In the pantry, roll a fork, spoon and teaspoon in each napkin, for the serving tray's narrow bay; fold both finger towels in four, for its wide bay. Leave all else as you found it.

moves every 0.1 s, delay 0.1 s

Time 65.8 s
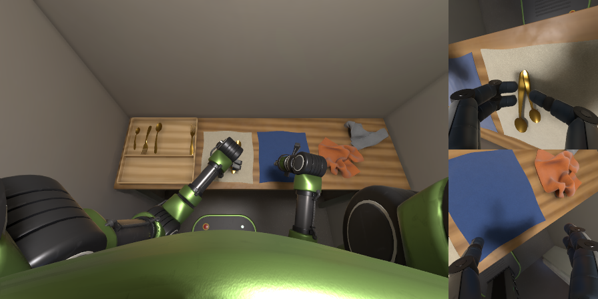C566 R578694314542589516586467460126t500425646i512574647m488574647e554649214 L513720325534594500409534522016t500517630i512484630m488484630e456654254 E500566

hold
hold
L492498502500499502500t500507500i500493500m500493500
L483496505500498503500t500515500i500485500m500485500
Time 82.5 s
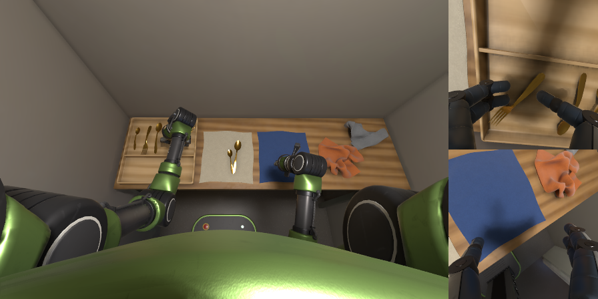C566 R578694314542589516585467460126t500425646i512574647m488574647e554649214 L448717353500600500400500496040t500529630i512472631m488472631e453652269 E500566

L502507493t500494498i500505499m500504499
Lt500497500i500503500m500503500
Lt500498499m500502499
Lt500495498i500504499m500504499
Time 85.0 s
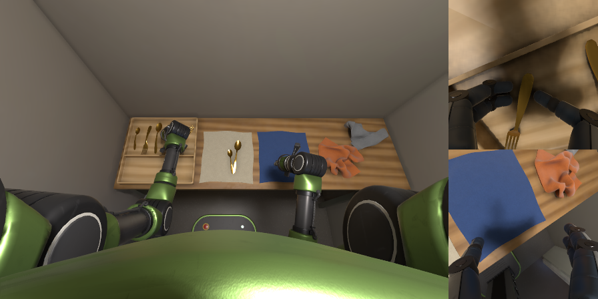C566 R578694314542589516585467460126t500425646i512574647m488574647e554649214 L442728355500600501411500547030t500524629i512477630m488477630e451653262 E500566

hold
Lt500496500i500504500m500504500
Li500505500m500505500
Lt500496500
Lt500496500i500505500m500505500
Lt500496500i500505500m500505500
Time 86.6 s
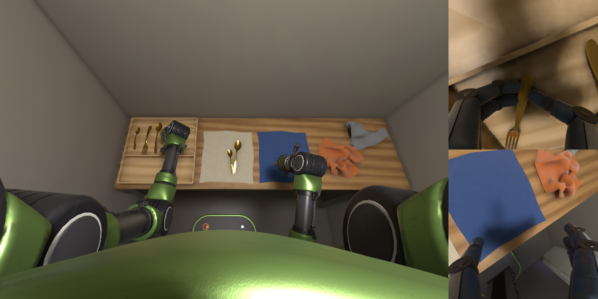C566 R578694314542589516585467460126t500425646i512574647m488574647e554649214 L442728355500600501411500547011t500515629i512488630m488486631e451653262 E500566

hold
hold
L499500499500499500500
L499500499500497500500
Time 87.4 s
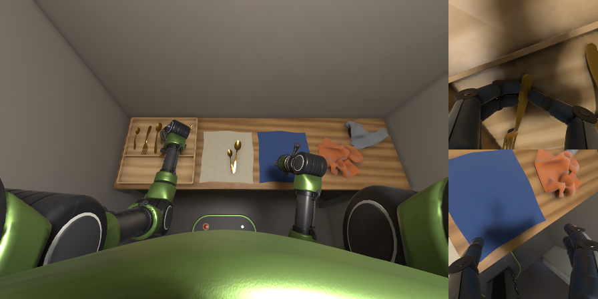C566 R578694314542589516586467460126t500425646i512574647m488574647e554649214 L442728355500600501409500542009t500514628i512489630m488487630e451653263 E500566

L498500499500493500500m500502500
L498500499500494500500i500502500
Lt500499500
Lt500498500m500502500
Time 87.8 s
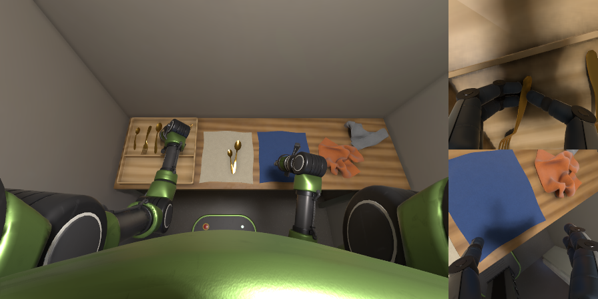C566 R578694314542589516585467460126t500425646i512574647m488574647e554649214 L441728354500600501406500535007t500513628i512490630m488489630e451653264 E500566

Li500502499m500502499
Lt500497499i500503499m500503499
Lt500497499i500504499
Lt500496498m500503499
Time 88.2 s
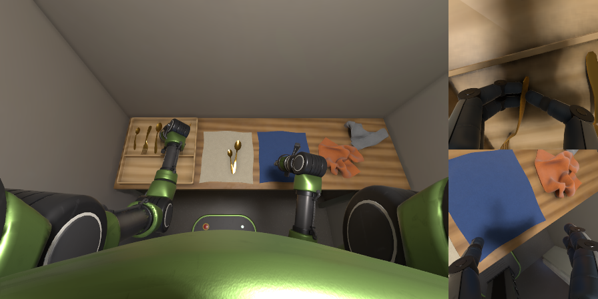C566 R578694314542589516585467460126t500425646i512574647m488574647e554649214 L441728355500600500406500534002t500511627i512492629m488492629e451653264 E500566

Lt500496498i500503499m500503499
Lt500496498i500504499m500503499
Lt500496498i500504498m500503499
Lt500495498i500505498m500504499
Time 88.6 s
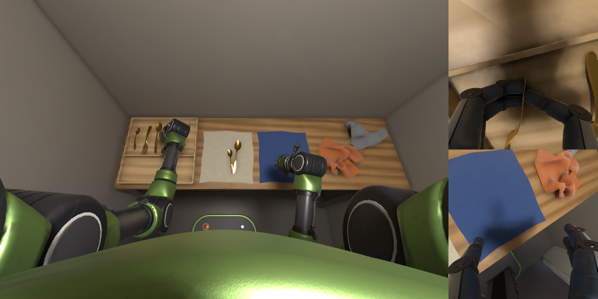C566 R578694314542589516585467460126t500425646i512574647m488574647e554649214 L441728355500600500406500534000t500509627i512493629m488493629e451653264 E500566

hold
Lt500494497i500505497m500505498
Li500506497
Lt500493496m500506497
Li500507497
hold
Lt500493496i500507496
L500497499500499500500m500506497
L499494499501498500500
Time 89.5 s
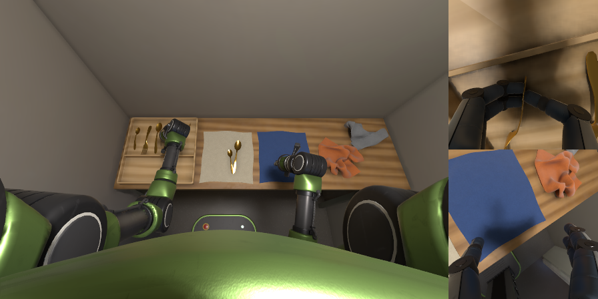C566 R578694314542589516585467460126t500425646i512574647m488574647e554649214 L441728355500600500406500534000t500508627i512494629m488494629e451653264 E500566

L499488498502497500500
L500484497503496500500
L500480497503496500500
L499480497503496500500
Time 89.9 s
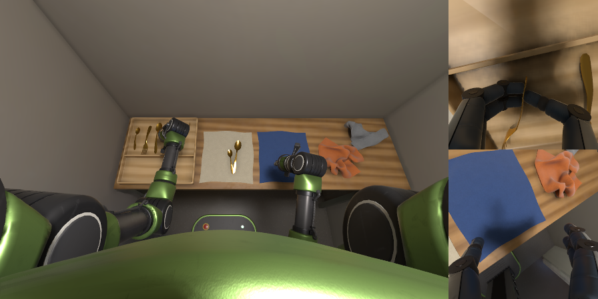C566 R578694314542589516585467460126t500425646i512574647m488574647e554649214 L441725354500600502405499531000t500508627i512494629m488494630e451653263 E500566

L499480497503495500500
L499481497503495500500
L499483498503496500500
L500486498502497500500
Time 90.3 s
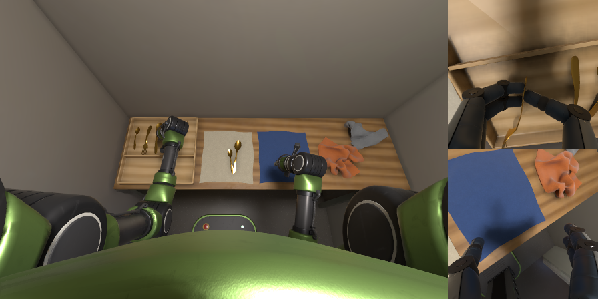C566 R578694314542589516585467460126t500425646i512574647m488574647e554649214 L441719354500600506403498526000t500508627i512494629m488494630e451654261 E500566

L500491498
hold
Lm500507495
hold
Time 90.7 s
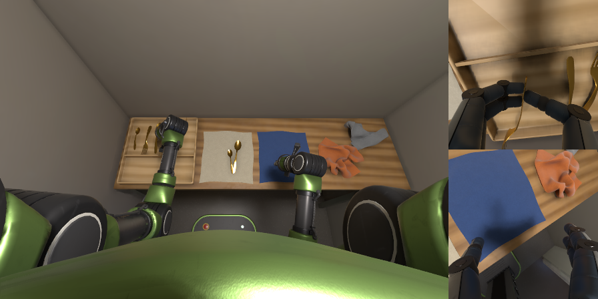C566 R578694314542589516585467460126t500425646i512574647m488574647e554649214 L441716353500600507403498524000t500508627i512494629m488494630e451654260 E500566

hold
L507498496501499499500
L516497493501497498500
L528497487501495498500
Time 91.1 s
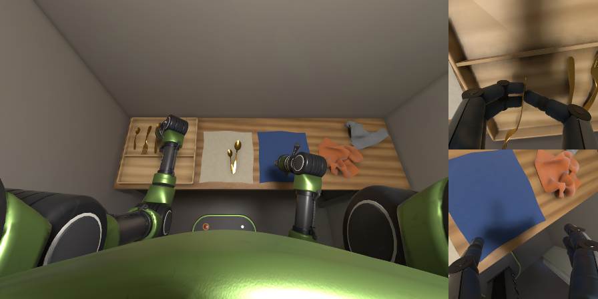C566 R578694314542589516585467460126t500425646i512574647m488574647e554649214 L442716353500600507403498523000t500508627i512494629m488494629e451654259 E500566

L537497482501493497500
L543497480501492497500
L546496480501492496500
L547496479501492496500
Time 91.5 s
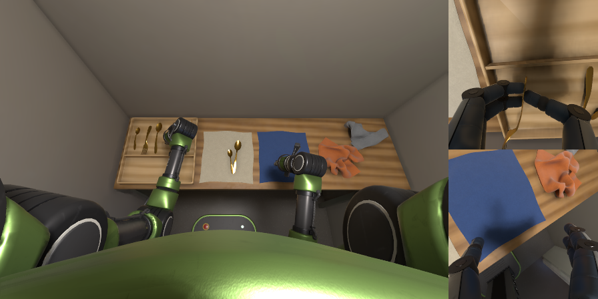C566 R578694314542589516585467460126t500425646i512574647m488574647e554649214 L453715348502600509401501516000t500508627i512494629m488494629e452654257 E500566

L547497478501492496500
L547497478501492496500
L547497479501492496500
L547499480500493497500
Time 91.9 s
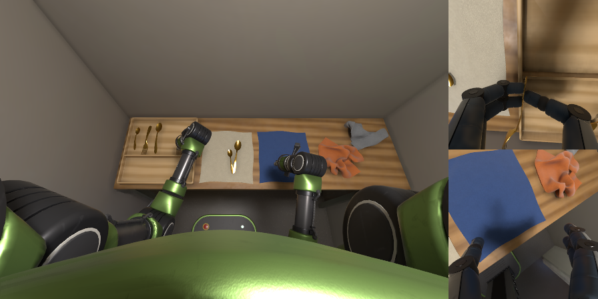C566 R578694314542589516585467460126t500425646i512574647m488574647e554649214 L468714342505599510400504508000t500508627i512494629m488494629e452654254 E500566

L549502481500494498500
L549505483500494499500
L549506484500494499500
L549507484499495499500
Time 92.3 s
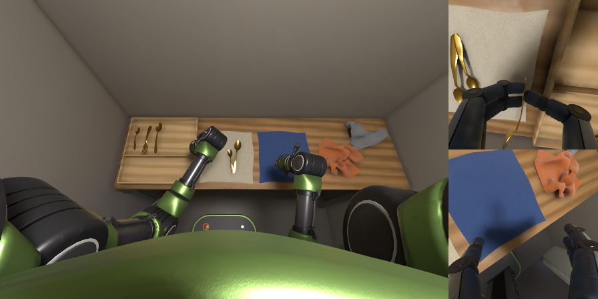C566 R578694314542589516585467460126t500425646i512574647m488574647e554649214 L483715337506599511400506500000t500508627i512494629m488494629e454654255 E500566

L550507483499495499500
L550507484499495499500
L549507483499495500500
L548509484499494500500
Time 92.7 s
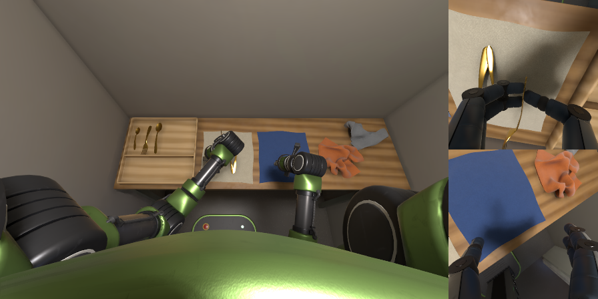C566 R578694314542589516585467460126t500425646i512574647m488574647e554649214 L499718332505599511400506495000t500508627i512494629m488494629e459653259 E500566

L545511484499493501500
L537514486499493503500
L527515490498493504500
L516512494
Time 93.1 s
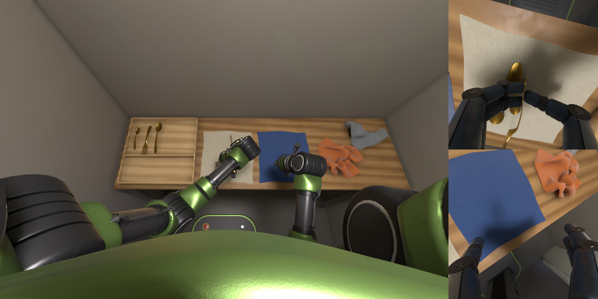C566 R577694314542589516585467460126t500425646i512574647m488574647e554649214 L512721327502599510401504487000t500508627i512494629m488494629e466652264 E500566

hold
L502502498
hold
hold
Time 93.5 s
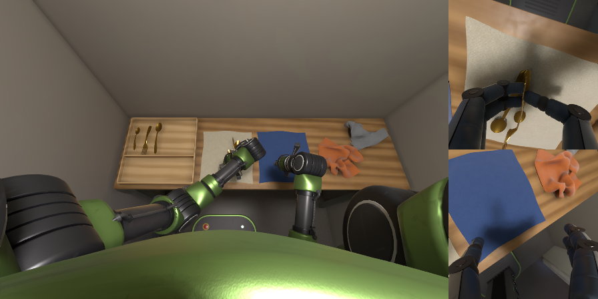C566 R577694314542589516586467460126t500425646i512574647m488574647e554649214 L515724326500600509401501484000t500508627i512494629m488494629e470650266 E500566

hold
L499501500499499500500
L499502500497499500500
L499504500495498500500
L499505500493498500500
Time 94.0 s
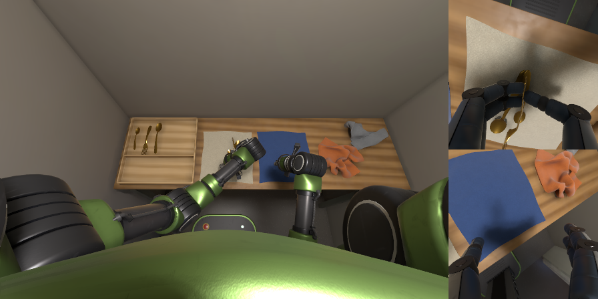C566 R577694314542589516586467460126t500425646i512574647m488574647e554649214 L515724326500600508401501484000t500508627i512494629m488494629e471650267 E500566

L499506499493497500500
L499506499494498500500t500493497m500508495
L498505499
L498504499
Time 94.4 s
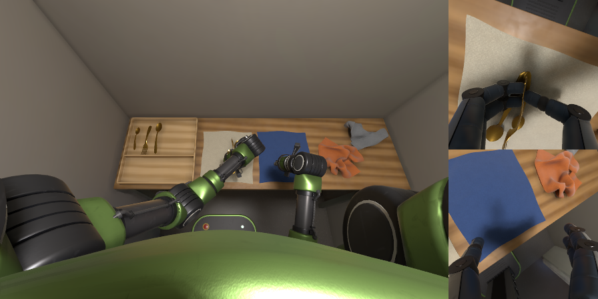C566 R577694314542589516586467460126t500425646i512574647m488574647e554649214 L515726326500600501402500481000t500508627i512494629m488494629e473649270 E500566

L499503499
L500499499
L500498499
hold
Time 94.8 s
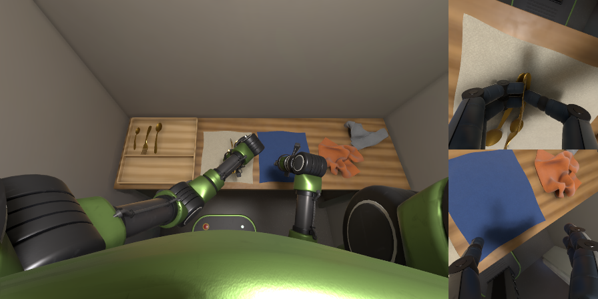C566 R577694314542589516586467460126t500425646i512574647m488574647e554649214 L514727326500600499402500481000t500508627i512494629m488495629e473648271 E500566

hold
hold
hold
hold
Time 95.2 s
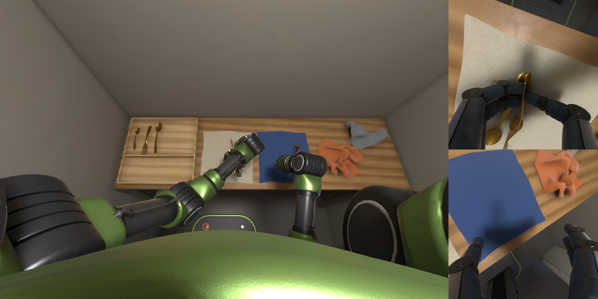C566 R577694314542590516586467460126t500425646i512574647m488574647e554649214 L515727326500600499402500481000t500508628i512494629m488494629e473648271 E500566

Lm500507496
Lt500497498i500503498m500503498
L501499499t500501500i500500501m500501500
L502499499t500502500i500498500m500499500
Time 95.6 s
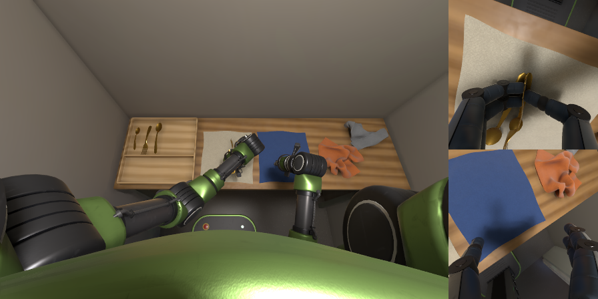C566 R577694314542589516586467460126t500425646i512574647m488574647e554649214 L515727326500600499402500481000t500508628i512494629m488494629e473648271 E500566

L503499499t500503500i500497500m500497500
Lt500503499i500496499m500496499
Lt500509501i500490500m500489500
Li500490500
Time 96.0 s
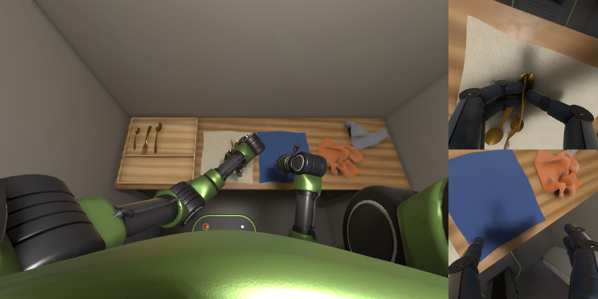C566 R577694314542589516586467460126t500425646i512574647m488574647e554649214 L515727326500600499402500481003t500512628i512491630m488492629e474648271 E500566

Li500492501m500492501
Lt500503501
hold
hold
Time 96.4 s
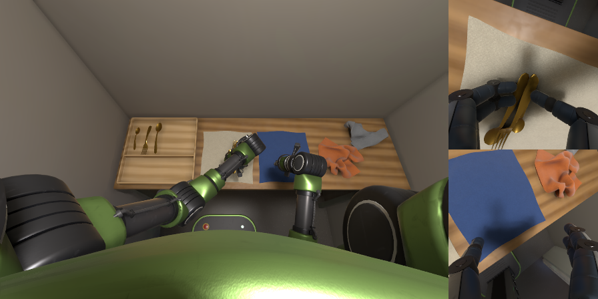C566 R577694314542589516586467460126t500425646i512574647m488574647e554649214 L516727326500600499402500481020t500519629i512482630m488482630e474648271 E500566

hold
hold
L499496499501500497500
L498493499503500494500
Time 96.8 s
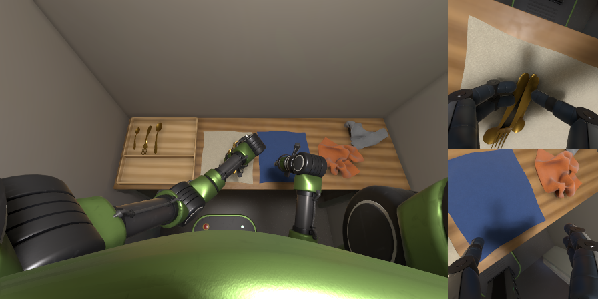C566 R577694314542589516586467460126t500425646i512574647m488574647e554649214 L516727326500600499402500481021t500520629i512482630m488482630e474648271 E500566

L498488499505501490500
L497484498507501487500
L495482496509501485500
L491481495510499484500
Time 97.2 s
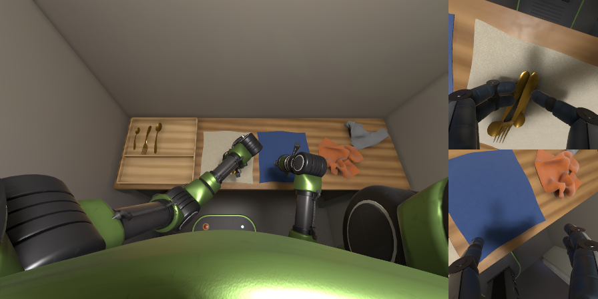C566 R577694314542590516586467460126t500425646i512574647m488574647e554649214 L515724326508600503402509482021t500520629i512481630m488482630e469650267 E500566

L488482493511497484500
L486482492511496484500
L485482491512496484500
L485482491511496485500
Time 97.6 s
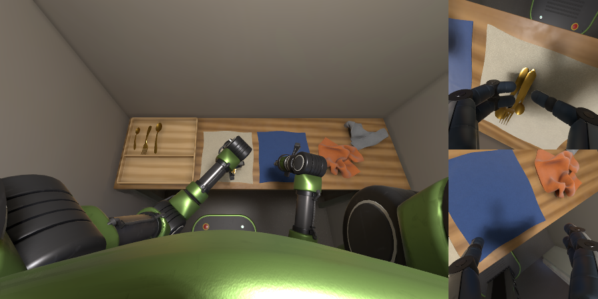C566 R577694314542590516586467460126t500425646i512574647m488574647e554649214 L513718325525596514406527482021t500520629i512481630m488482630e458654257 E500566

L487484493510496487500
L489487494508497489500
hold
hold
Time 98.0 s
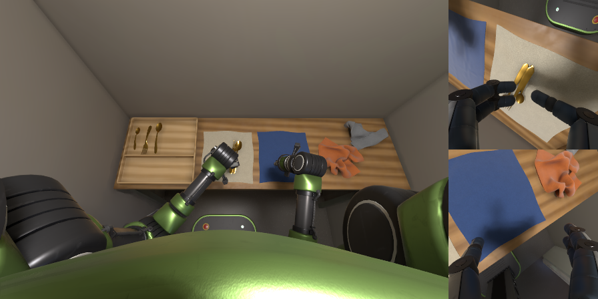C566 R578694314542589516586467460126t500425646i512574647m488574647e554649214 L509713323538589526412543482021t500520629i512481630m488482630e449655246 E500566

hold
hold
Lm500499501
Lt500507507i500493507m500493507
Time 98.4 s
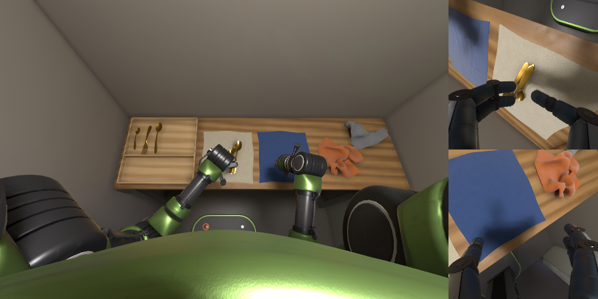C566 R578694314542589516586467460126t500425646i512574647m488574647e554649214 L509712323540587528413546482021t500520629i512481630m488482630e447655244 E500566

Lt500524516i500476516m500476516
Lt500543517i500457517m500458517
Lt500544510i500453509m500453509
hold
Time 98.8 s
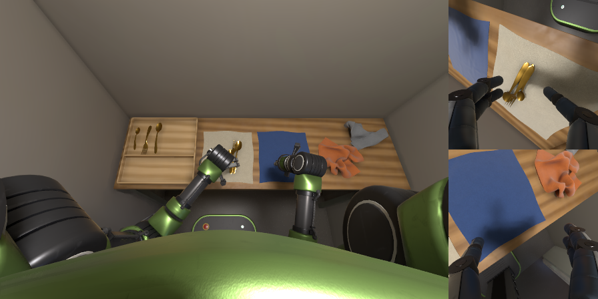C566 R578694314542589516585467460126t500425646i512574647m488574647e554649214 L509712323540587528413546482083t500551647i512451648m488451648e447655244 E500566

Lt500516498i500483497m500483497
Lt500507498
Li500498499m500498499
Rt500504500i500496500m500496500 L500499499500499500500t500497499i500504500m500504500
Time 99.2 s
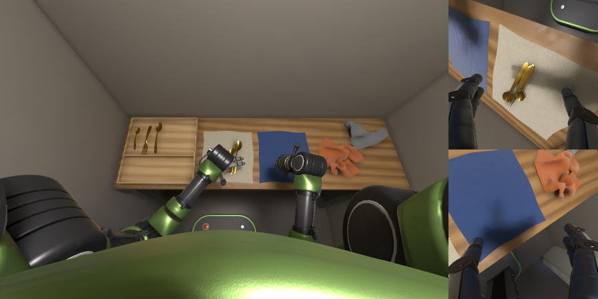C566 R578694314542589516586467460126t500425646i512574647m488574647e554649214 L509712323540587528413546482126t500574646i512426646m488427646e447655244 E500566

R499500503t500512500i500488500m500488500 L501498499500496498500t500488500i500513500m500513500
R498501507499499501500 L502498499499492496500t500488500
R497502514498498502500t500511499i500489499m500489499 L504497500498487494500t500488500i500511500m500511500
R497503519498497503500t500511499i500489499m500490499 L506496501498483492500t500489500i500511500m500511500
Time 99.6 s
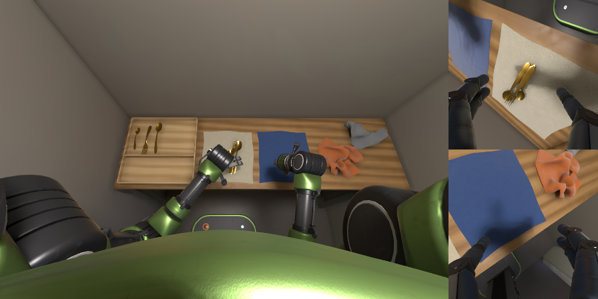C566 R577695316541590516586468460109t500436646i512562647m488562647e555649215 L509711323541586530415548478108t500563646i512438647m488439647e447655244 E500566

R497504522498496504500t500511500i500489500m500489500 L507496503497479491500t500489500i500512500m500512500
R496503523498496504500t500512500i500488500m500488500 L507497503497478490500t500489500i500512500m500512500
R496503523497496504500t500513500i500487500m500487500 L505497503496477490500t500489500i500512500m500512500
R496503523497496504500t500512500i500488500m500488500 L504497502495477490500t500489500i500512500m500512500
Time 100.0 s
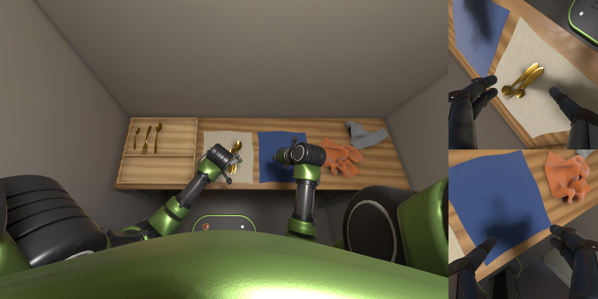C566 R576696322537592515588470464083t500449645i512549647m488549647e556651223 L511710324542583536427554459082t500550646i512452647m488452647e447655244 E500566

R496503524497496504500t500512500i500488500m500488500 L504496501495477491500t500489500i500512500m500512500
R496504524498496504500t500512500i500488500m500488500 L504496501494477491500t500488500i500512500m500512500
R497504524498497504500t500512500i500488500m500488500 L503496500494477492500t500488500i500512500m500512500
R497503524498497504500t500512500i500488500m500488500 L503497500493477492500t500488500i500512500m500512500
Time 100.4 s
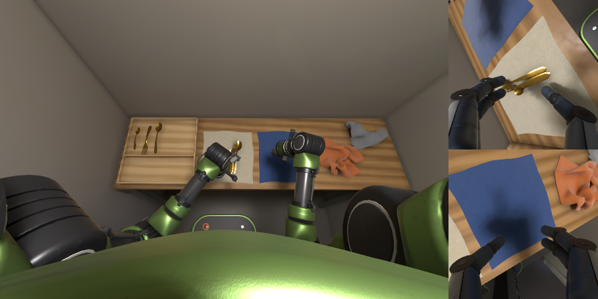C566 R575697330533593514591473469054t500464645i512535647m488535647e557653232 L513709325540581542445558440054t500537646i512465647m488466647e447655244 E500566

R497503524497497504500t500512500i500488500m500488500 L502497499493477493500t500487500i500512500m500512500
R496503524497496504500t500504499i500497499m500497499 L502497498492478493500t500495499i500504499m500504499
R496504524497496504500t500513496i500490497m500490497 L501498496492478493500t500497500i500503500m500503500
R496503524498496504500t500502500i500499500m500499500 L501498495491478493500t500496499i500503499m500503499
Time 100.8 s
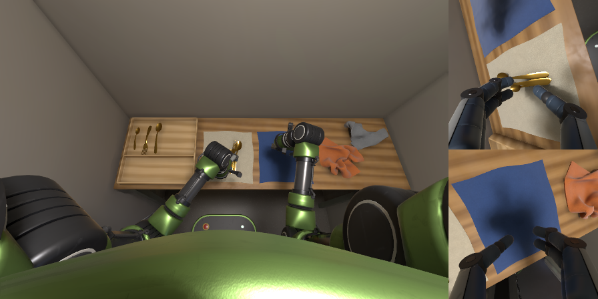C566 R574699338528595512593476473032t500475645i512524646m488525646e559655242 L513709325535582545467556424032t500525645i512476646m488476646e447655244 E500566

R496504523498496504500t500511497i500491498m500491498 L500498495490478494500t500489497i500508498m500509498
R496504524498496504500t500497502i500500502m500501502 L500498495489478495500t500497500i500502500m500502500
R495505523498496504500t500505499i500496500m500496500 L500498494489478495500t500493498i500506499m500505499
R494505523498496504500t500495502i500503501m500502501 L501499493489478495500t500504501i500498501m500497501
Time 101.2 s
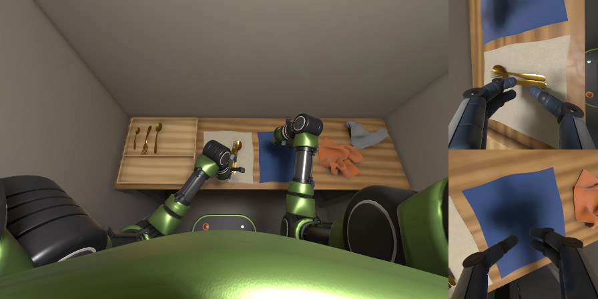C566 R573700345524597510595479478020t500482644i512519646m488520646e561655251 L513708324530585544490549413021t500519644i512481646m488481646e448655244 E500566

R491505521498496504500i500502501m500501501 L502501495491477496500t500504501m500498501
R488505518497497504500 L503503499493477497500
R484506515498497504500 L504505502494476498500
R482506513498497504500 L505506504495476498500
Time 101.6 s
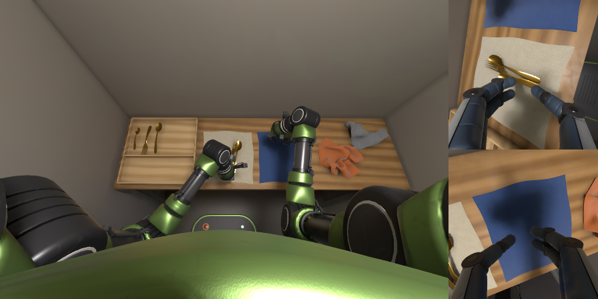C566 R570702352519598508597482482025t500479645i512521647m488521647e562654259 L514709322523588542515540409025t500522645i512480646m488480647e448655244 E500566

R481506512498497504500 L506507504495475498500
R480506511498496504500 L506507504495475498500
R479506511498496504500 L507507503495476498500
R479506511498496504500 L507507502495476498500
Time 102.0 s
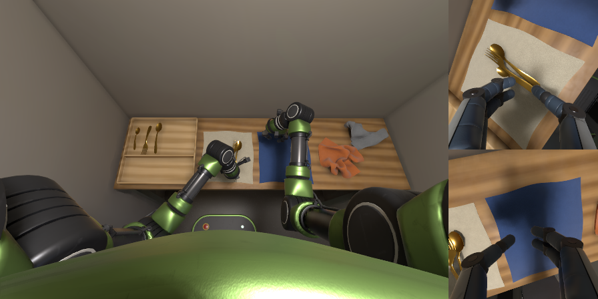C566 R564704356515599506598486486026t500478645i512521647m488521647e562653264 L516711324513590542539534415026t500522645i512479646m488479647e449655246 E500566

R479507510498497504500 L508507500494476498500
R479506511499497504500 L508506498494476498500
R479507510499497504500 L508506497493476497500
R479507511499497504500 L509506496493476497500
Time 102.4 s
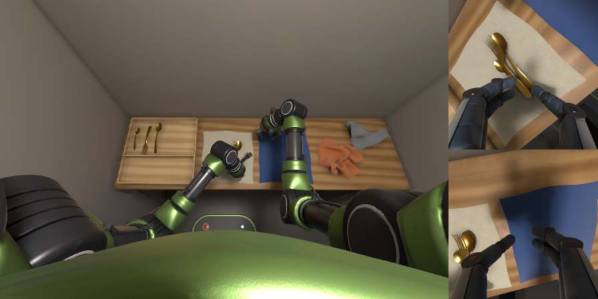C566 R557707360511599505599490490026t500478645i512521647m488521647e562652269 L518714324504592538561528426026t500522645i512479646m488479647e451655248 E500566

R479506511498497504500 L510506495492477497500
R478506511498497504500 L510506494491477496500
R479505511498497504500 L511506493491477496500
R478506510498497504500 L512506492491477496500
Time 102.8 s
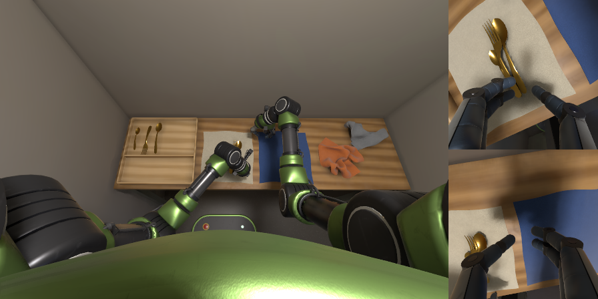C566 R551709363506600503600494493026t500478645i512521647m488521647e561651274 L521716323498595530579520442026t500522645i512479646m488479647e452655250 E500566

R478507509498497504500 L514505491490477496500
R478508508498497504500 L515504491490478496500
R478510508499497504500 L515504490489478495500
R478512507499497503500 L515504490489478495500
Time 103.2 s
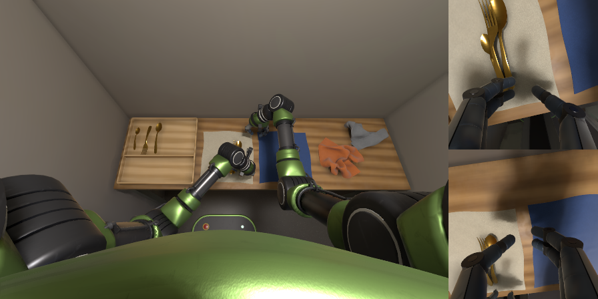C566 R544711366502600501600498497026t500478645i512521647m488521647e560649279 L525718320496598519592511461026t500522645i512479646m488479647e454654251 E500566

R480514504 L516504490489478495500
R482515502500498501500 L517503489489479495500
R485514499500498501500 L516501491490482496500
R489512499 L513501492492486497500
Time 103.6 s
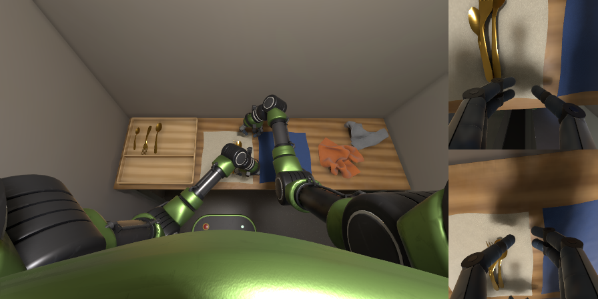C566 R538716368500600500600500499026t500478645i512521647m488521647e558647282 L530719317498600506599503483026t500522645i512479646m488479647e456654253 E500566

R493507499 L508500495495491498500
hold
L501499498499498499500
hold
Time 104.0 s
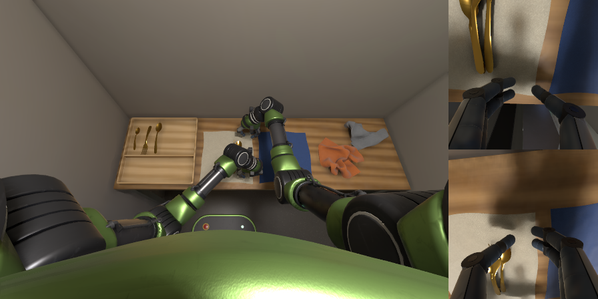C566 R535719368500600500600500500026t500478645i512521647m488521647e558647283 L533719315500600500600500493026t500522645i512479646m488479647e457654254 E500566

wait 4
R499499498
hold
hold
hold
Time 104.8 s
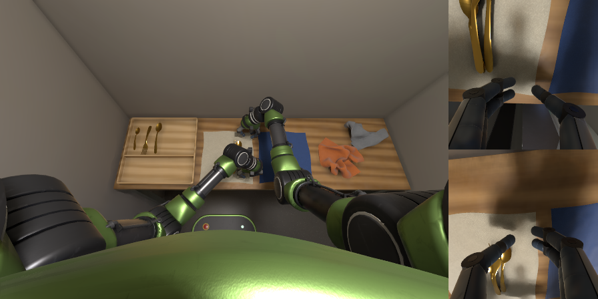C566 R535719368500600500600500500026t500478645i512521647m488521647e558647283 L533719315500600499600500494026t500522645i512479646m488479647e456654254 E500566

R500499499
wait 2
R499504499 L499505499
R499510499 L499511499
R499515499 L498516499
R500517499 L498517499
R500512499 L499512499
